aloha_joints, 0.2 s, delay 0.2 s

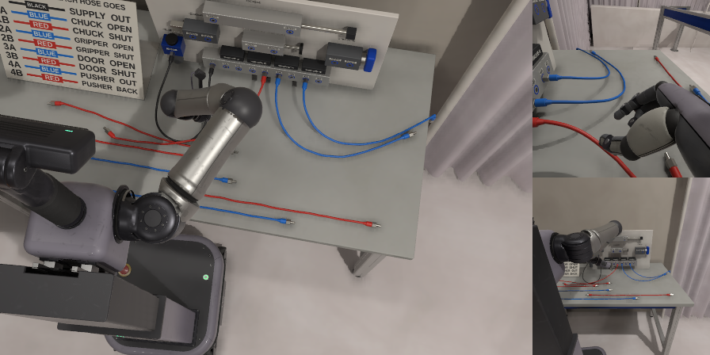R joints 106 35 38 112 66 99 40, 448 -277 879, 57 -42 -71, -59 -81 2, 14, tips 12 21 104, 13 58 105, 5 36 62, -8 34 56. Torso joints 782. Base. Camera -178 -425 2281, 30 4 -95, 9 -100 -2
[1.852, 0.618, 0.659, 1.957, 1.150, 1.723, 0.704, 0.17, 0.012, 0.021, 0.104, 0.013, 0.058, 0.105, 0.005, 0.036, 0.062, -0.008, 0.034, 0.056, 0.782, 0.000, 0.000, 0.000]

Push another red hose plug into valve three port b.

[1.768, 0.463, 0.705, 1.815, 1.492, 1.760, 0.925, 0.17, 0.012, 0.021, 0.105, 0.012, 0.058, 0.106, 0.005, 0.036, 0.062, -0.009, 0.034, 0.056, 0.783, 0.000, 0.000, 0.000]
